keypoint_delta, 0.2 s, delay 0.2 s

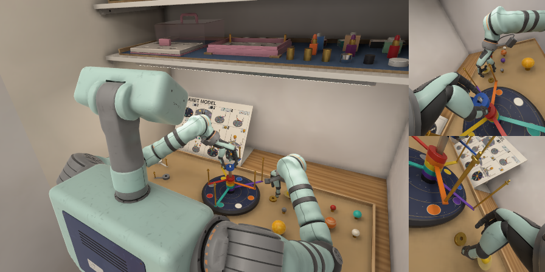R 238 677 779, 0 100 0, -4 0 100, 30, tips 13 10 104, 13 69 105, 5 36 63. L 66 581 819, 8 95 -31, -98 1 -22, 17, tips 10 -19 104, 13 -58 105, 6 -38 52. Base. Camera 737, -3 48 88, 100 6 0

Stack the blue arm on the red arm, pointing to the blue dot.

R500500500500500504500500495t500500500i500500499m500500500 L500511500514500504485501497t506465485i506536482m500500500 B500500500
